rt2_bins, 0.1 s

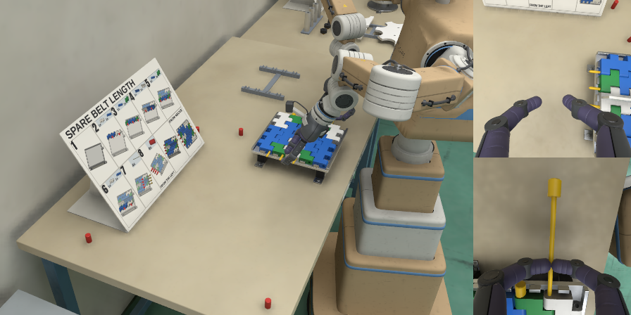R 248 -30 912, 0 2 -100, -95 30 0, 0, tips 0 -10 129, 0 7 130. L 387 290 1003, 49 -7 -87, -13 -99 0, 28, tips 0 22 146, 0 -22 146. Base. Camera 384 1375 1830, 10 -78 -61, -99 -12 0

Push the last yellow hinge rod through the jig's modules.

0 128 130 128 128 128 128 255 128 128 128 128 128 128 128 128 128 128 128 128 199 128 128 128 128 128 128 128 128 128
